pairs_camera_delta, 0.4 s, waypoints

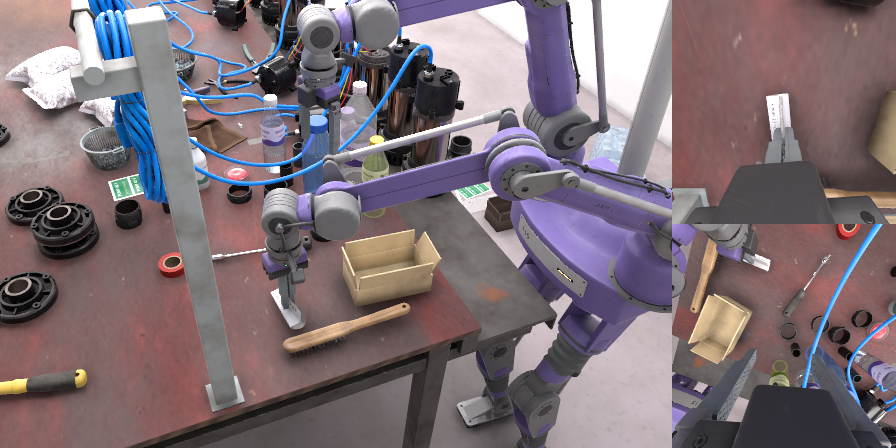R -34 -169 1235, -1 75 66, -67 -49 56, 76. L -99 160 1243, 0 75 66, 89 -29 34, 2. Camera 972, 0 -75 -66

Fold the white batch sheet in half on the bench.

R: position x=+0 y=+0 z=+0 rotation rx=+0.0 ry=+0.0 rz=+0.0 | L: position x=-9 y=+4 z=-1 rotation rx=+0.0 ry=+0.4 rz=+0.3 grip=-1
